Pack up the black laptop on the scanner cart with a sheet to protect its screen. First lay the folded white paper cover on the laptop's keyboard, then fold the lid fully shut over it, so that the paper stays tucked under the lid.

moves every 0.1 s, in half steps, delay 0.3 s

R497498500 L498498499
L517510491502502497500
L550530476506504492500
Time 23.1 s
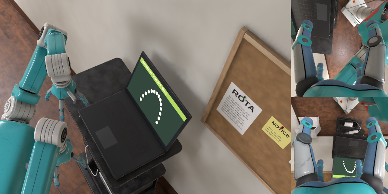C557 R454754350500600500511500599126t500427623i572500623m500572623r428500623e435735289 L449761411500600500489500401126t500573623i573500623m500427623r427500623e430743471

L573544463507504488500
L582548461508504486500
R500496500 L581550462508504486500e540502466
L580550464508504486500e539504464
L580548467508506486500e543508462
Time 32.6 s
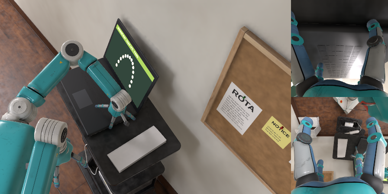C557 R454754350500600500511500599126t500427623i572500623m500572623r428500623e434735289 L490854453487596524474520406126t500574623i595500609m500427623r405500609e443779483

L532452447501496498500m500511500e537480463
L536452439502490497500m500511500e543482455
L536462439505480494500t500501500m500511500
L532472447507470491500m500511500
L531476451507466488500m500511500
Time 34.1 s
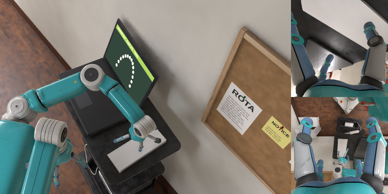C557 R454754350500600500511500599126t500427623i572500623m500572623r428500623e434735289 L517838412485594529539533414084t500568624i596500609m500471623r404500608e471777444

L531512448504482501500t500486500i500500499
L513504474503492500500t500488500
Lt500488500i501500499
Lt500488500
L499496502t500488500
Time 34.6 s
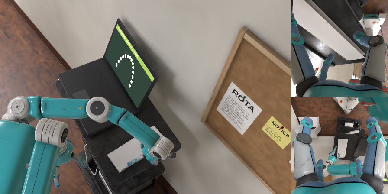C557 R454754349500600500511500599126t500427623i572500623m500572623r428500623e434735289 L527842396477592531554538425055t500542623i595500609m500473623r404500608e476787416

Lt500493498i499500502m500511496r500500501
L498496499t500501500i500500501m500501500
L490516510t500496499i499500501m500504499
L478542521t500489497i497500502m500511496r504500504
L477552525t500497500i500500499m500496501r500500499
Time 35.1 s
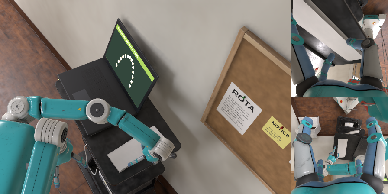C557 R454754350500600500511500599126t500427623i572500623m500572623r428500623e434735289 L527842396478593531554538425037t500529622i596500608m500479621r403500608e476787416

L484546520498498499500i501500499r499500499
L486534514
L486520514t500502501
L484510520
L480502525
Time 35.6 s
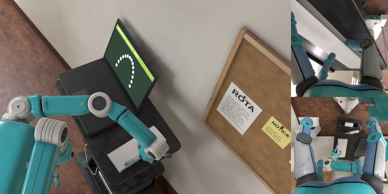C557 R454754350500600500511500599126t500427623i572500623m500572623r428500623e434735289 L523854401478593530555537425037t500526622i596500608m500475623r404500608e476790427

L484498520
hold
hold
hold
hold
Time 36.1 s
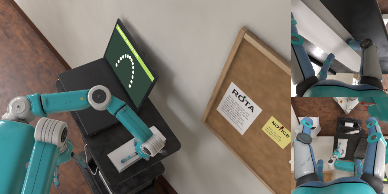C557 R454754350500600500511500599126t500427623i572500623m500572623r428500623e434735289 L520856406478593530555537425039t500527623i596500608m500474623r403500608e476789433

Lt500495500m500504500
hold
Lt500495500m500505500
Lt500495500m500505500
Lt500495500m500505500
Lt500495500m500505500
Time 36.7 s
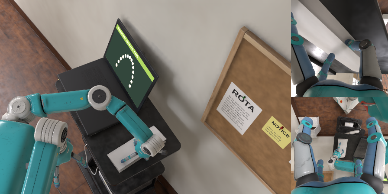C557 R454754350500600500511500599126t500427623i572500623m500572623r428500623e434735289 L520856406478593530555537425032t500522623i596500608m500477623r403500608e476789433

Lt500495500m500505500
Lt500495500m500505500
L498490503t500495500m500505500
L495470506t500495500m500505500
L494450508t500495500m500505500e494466511
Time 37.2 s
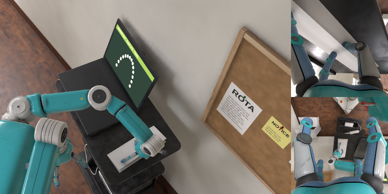C557 R454754350500600500511500599126t500427623i572500623m500572623r428500623e434735289 L520856406478593530555537425018t500515623i596500608m500484623r403500608e476789433

L491434508t500495500m500506500
L488422508t500495500m500506500
L487412510498500499500t500495500m500506500
L486406512497500498500t500495500m500507501
L486406512495500496500t500494500m500508501
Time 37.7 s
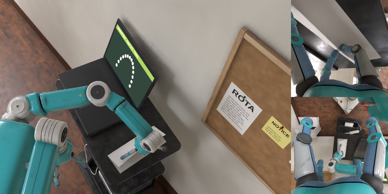C557 R454754350500600500511500599126t500427623i572500623m500572623r428500623e435735289 L518845407478593530555537425003t500507623i596500608m500491624r403500608e474781437

L484408513495500496500t500494498m500511498e479450519
L482408513495500496500t500485491i497500502m500524487r503500503e473440514
L482418513t500476483i495500504m500538474r505500504e474448513
L487452507497500500500t500472477i495500504m500543465r505500504e487474507
Lt500472478i495500504m500541466r505500504
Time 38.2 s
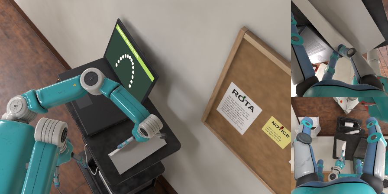C557 R454754350500600500511500599126t500427623i572500623m500572623r428500623e434735289 L515821411481595527556533424000t500505626i596500609m500494627r404500608e468767443

Li495500504r505500504
Li494500504r505500504
Li494500504r506500504
Li494500504r506500504
Li494500503
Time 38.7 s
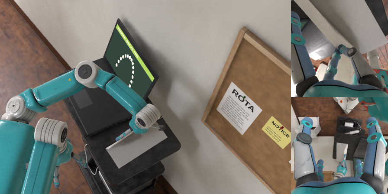C557 R454754350500600500511500599126t500427623i572500623m500572623r428500623e435735289 L513813412482595525556531423000t500505625i589500614m500498626r411500614e466763444

L497496500i494500503r504500503
Li494500503
Lr501500500
Li496500502r498500498
hold
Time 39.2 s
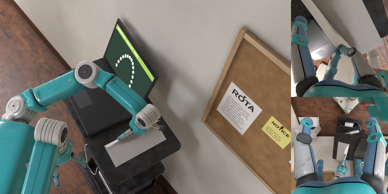C557 R454754350500600500511500599126t500427623i572500623m500572623r428500623e434735289 L513813412482595525556531423000t500505625i580500620m500498626r417500619e466763444

hold
hold
hold
hold
hold
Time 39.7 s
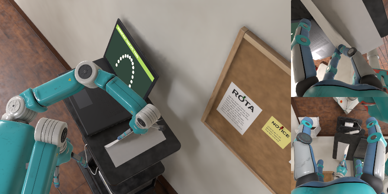C557 R454754350500600500511500599126t500427623i572500623m500572623r428500623e434735289 L513813412482595525556531423000t500505625i575500622m500498626r420500620e466763444

hold
hold
hold
hold
L477496520500514500500
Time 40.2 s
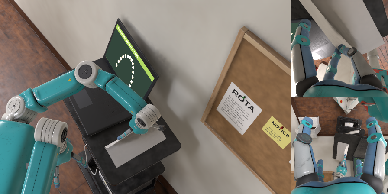C557 R454754350500600500511500599126t500427623i572500623m500572623r428500623e434735289 L513813412482595525556531423000t500505625i575500622m500498626r420500620e466763444

L457494538498530499500
R496496502 L445492543497536498500
L444494542496534499500
L443496539497534500500
L447498537497536500500
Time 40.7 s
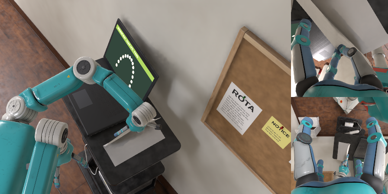C557 R454754350500600500511500599126t500427623i572500623m500572623r428500623e435735289 L508813417486595527544530416000t500505625i575500622m500498626r420500620e461761454

L449500538497534500500
L446500542497534500500
L446498542497534500500
L446498542497534500500
L452498544497534500500
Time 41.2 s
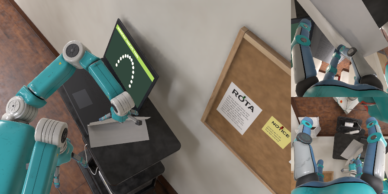C557 R454754350500600500511500599126t500427623i572500623m500572623r428500623e435735289 L493813428496596527515527405000t500505625i575500622m500497627r420500620e448761471

L458496546498536499500
L463494553498536499500
L468496556498534499500
L472498557498534499500
L478498557500534500500
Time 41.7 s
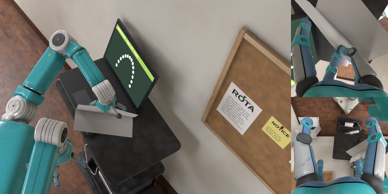C557 R454754350500600500511500599126t500427623i572500623m500572623r428500623e435735289 L481813440505597525483525405000t500504624i575500622m500497627r420500620e431765485

L483498560501534498500
L487500564500536497500
L488500567500536497500
L485500567500534497500m500542465
L488498567500536497500
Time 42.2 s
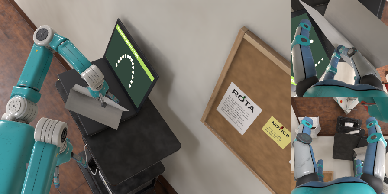C557 R454754350500600500511500599126t500427623i572500623m500572623r428500623e435735289 L475814456514597521454525415000t500504624i575500622m500497627r420500620e412770494

L489498565500536497500e440526508
L492496565500536497500
L492498565500534497500
L491516562501532498500
L494538556501528498500
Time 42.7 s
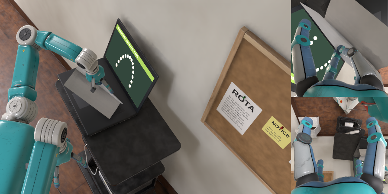C557 R454754350500600500511500599126t500427623i572500623m500572623r428500623e434735289 L472814473523596514429526434000t500504624i575500622m500496627r420500620e394777497

L500564538501518498500
L506580518e489508501
L500576500501502496500e489512501
L489562491503500492500
L477554487506500489500
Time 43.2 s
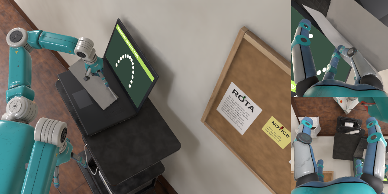C557 R453754350500600500511500599126t500427623i572500623m500572623r428500623e434735289 L471825487527596508416527452000t500503624i575500622m500496627r420500620e386780497

L473546486507500488500
L473538486507498488500
L477532487504498488500
L486520492503500492500
hold
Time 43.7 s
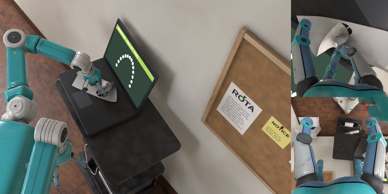C557 R453754350500600500511500599126t500427623i572500623m500572623r428500623e435735289 L467842485535593512419536454000t500504624i575500622m500497627r420500620e379781495

hold
hold
L500496500
hold
L503498500
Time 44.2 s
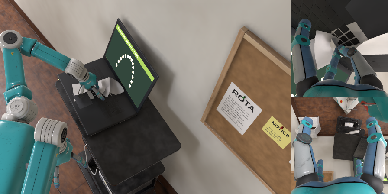C557 R454754350500600500511500599126t500427623i572500623m500572623r428500623e435735289 L465845483539591515421541454000t500504624i575500622m500497627r420500620e376782495

hold
hold
hold
L487474494498500506500
L475448490496500512500e488506496
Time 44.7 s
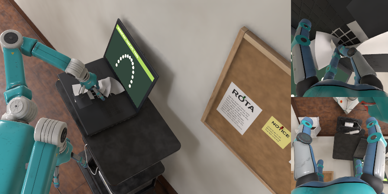C557 R454754350500600500511500599126t500427623i572500623m500572623r428500623e435735289 L466845483539591515421541454000t500504624i575500622m500497627r420500620e377782495

L468426485495500516500e491510498
L470414483496500517500
L476408488497502513500
L482406493
L487408494e512498502
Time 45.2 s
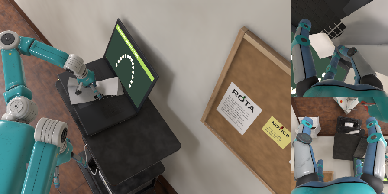C557 R453754350500600500511500599126t500427623i572500623m500572623r428500623e435735289 L460834481530595512418532453000t500504624i575500622m500497627r419500620e375783495

L488418496499500502500e515500504
L491448498e513500503
hold
L500496500
hold
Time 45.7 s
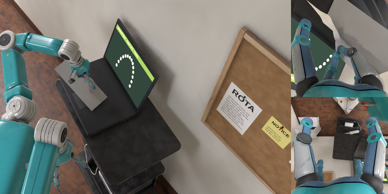C557 R453754350500600500511500599126t500427623i572500623m500572623r428500623e434735289 L456811479526596510416528454000t500503624i575500622m500496627r419500620e377782495

hold
hold
hold
hold
hold
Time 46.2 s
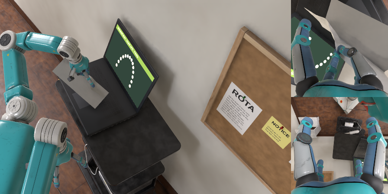C557 R453754350500600500511500599126t500427623i572500623m500572623r428500623e434735289 L456810479526596510416527453000t500503624i575500622m500496627r419500620e377782495

hold
hold
hold
hold
hold
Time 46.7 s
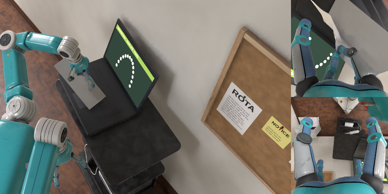C557 R453754350500600500511500599126t500427623i572500623m500572623r428500623e434735289 L456810479526596510416527453000t500503624i575500622m500496627r419500620e377782495

hold
hold
hold
hold
hold
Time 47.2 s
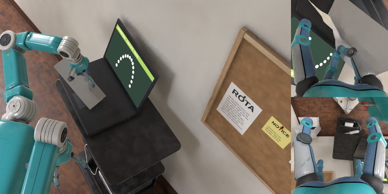C557 R453754350500600500511500599126t500427623i572500623m500572623r428500623e434735289 L456810479526596510416527453000t500503624i575500622m500496627r419500620e377782495

hold
hold
L512506507495504493500
L523514513489510488500
L526516516486512486500
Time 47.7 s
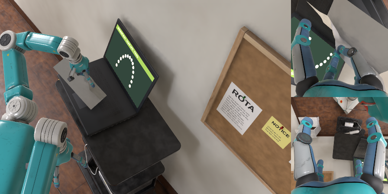C557 R453754350500600500511500599126t500427623i572500623m500572623r428500623e434735289 L456810479526596510416527453000t500503624i575500622m500496627r419500620e377782495

L525514517486512486500
L523514516486512486500
L523516516486510486500
L523518516486510486500
L525518517486512486500
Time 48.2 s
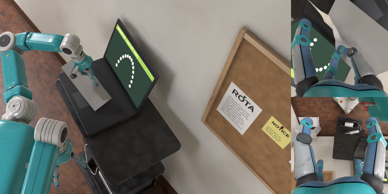C557 R453754350500600500511500599126t500427623i572500623m500572623r428500623e434735289 L462815482536593497415531458000t500503624i575500622m500496627r419500620e374785495

L525516517486512486500
L523516519486512486500
L523518516486512486500e505522504
L523518513487510487500
L514510508492506491500
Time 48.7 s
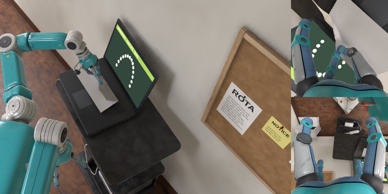C557 R453754350500600500511500599126t500427623i572500623m500572623r428500623e434735289 L470820486546586480415537462000t500504624i575500622m500496627r419500620e374788495

hold
hold
hold
hold
hold
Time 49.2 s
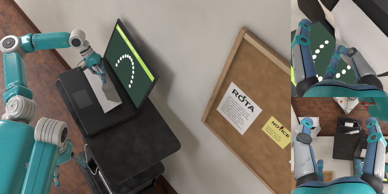C557 R454754350500600500511500599126t500427623i572500623m500572623r428500623e434735289 L474823489551581471416540464000t500504624i575500622m500496627r419500620e375791495

hold
hold
hold
hold
hold
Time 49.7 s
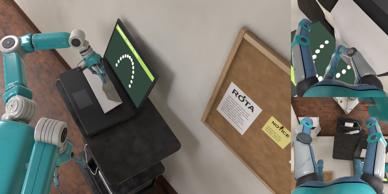C557 R454754350500600500511500599126t500427623i572500623m500572623r428500623e434735289 L474823489551581471416540464000t500504624i575500622m500496627r418500620e375791495

hold
hold
hold
hold
hold
hold
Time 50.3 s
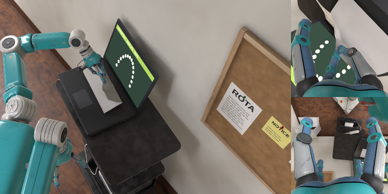C557 R453754350500600500511500599126t500427623i572500623m500572623r428500623e434735289 L474823489551581471416540464000t500504624i575500622m500496627r418500620e375791495

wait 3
L497508495
L492520491
L491530493
L491536495
L491536495502500497500
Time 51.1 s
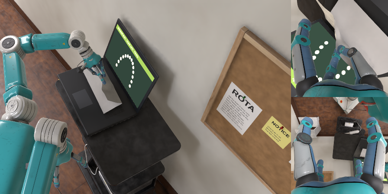C557 R454754350500600500511500599126t500427623i572500623m500572623r428500623e434735289 L473826488551581471416540464000t500504624i575500622m500496627r418500619e374791495

L489536494507498495500
L482536491509498495500
L477534487509498495500e469494488
L476532486508498493500e470478486
L479526488508498493500e474476487
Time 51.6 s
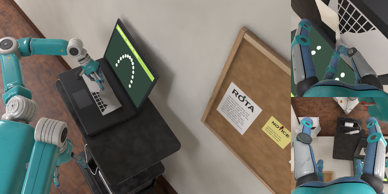C557 R454754350500600500511500599126t500427623i572500623m500572623r428500623e434735289 L470836486554580475417544465000t500504624i575500622m500496627r418500619e369793493

L488514493505498497500e483484492
hold
hold
hold
hold
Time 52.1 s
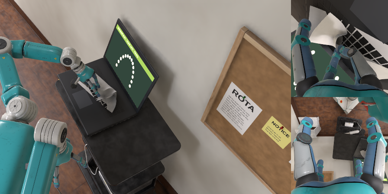C557 R453754350500600500511500599126t500427623i572500623m500572623r428500623e434735289 L466842484557579480420549466000t500504624i575500622m500497627r417500619e364789491

hold
Lt500478483i502500499m500536472r496500498
Lt500499495i510500495m500514489r493500495
Lt500524500i514500492m500488498r489500492
Lt500536501i515500490m500460498r492500494
Lt500531500i512500491m500460497r494500495
